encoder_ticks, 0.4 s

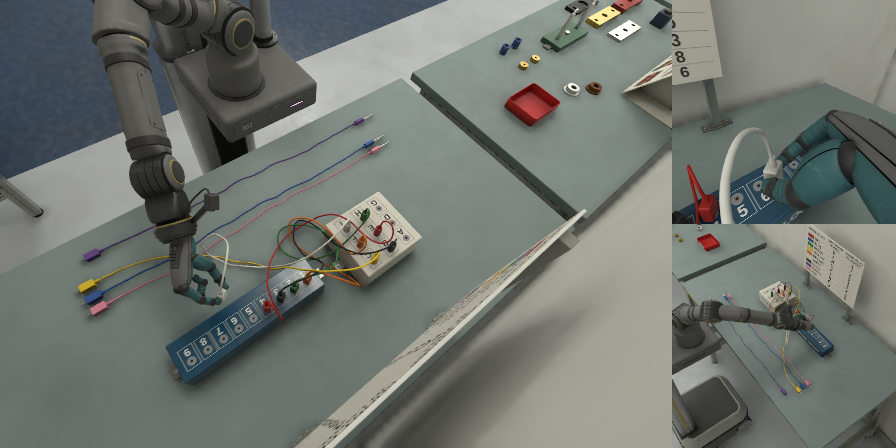R joints 76 48 47 88 -20 8 36, 566 -325 138, 55 36 -75, 54 -84 0, 5, tips 12 28 104, 13 52 105, 5 38 52. Torso joints 579. Base. Camera 804 -329 747, -33 36 -87, 62 78 10
2910,2590,2581,3055,1822,2143,2456,5,12,28,104,13,52,105,5,38,52,579,0,0,2048

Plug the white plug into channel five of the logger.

2754,2640,2454,3035,1862,1965,2522,0,14,45,98,15,35,99,5,38,52,579,0,0,2048
